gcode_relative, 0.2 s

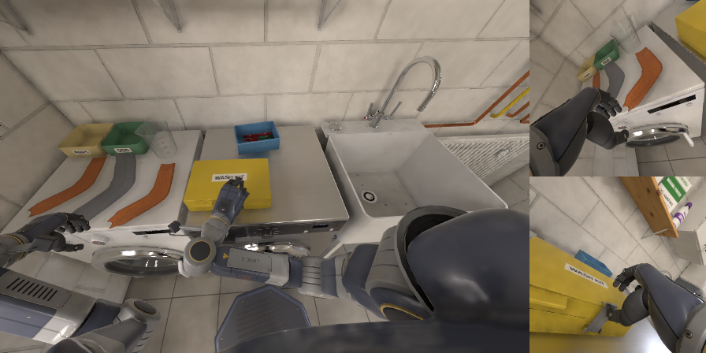R 441 -27 103, 55 -38 -74, 62 -41 67, 43, tips 14 17 125, 24 75 125, 6 75 125, -10 40 66, -22 39 60. L 420 412 114, 9 0 -100, -100 0 -9, 36, tips 15 -21 124, 21 -72 125, 4 -72 125, -12 -73 122, -28 -75 109. Base. Head -17 51. Camera 105 -20 597, 60 -18 -78, -29 -96 0

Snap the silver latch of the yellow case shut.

T1 G91 G1 X-14.1 Y3.5 Z15.9 A0.0 B0.0 C0.0 S63.3
T1 M100 (thumb) 1.1 -16.4 -0.7
T1 M100 (index) 0.0 13.9 0.0
T1 M100 (middle) 0.0 14.8 0.2
T2 G91 G1 X0.4 Y-0.2 Z-0.1 A0.0 B0.0 C0.0 S36.0
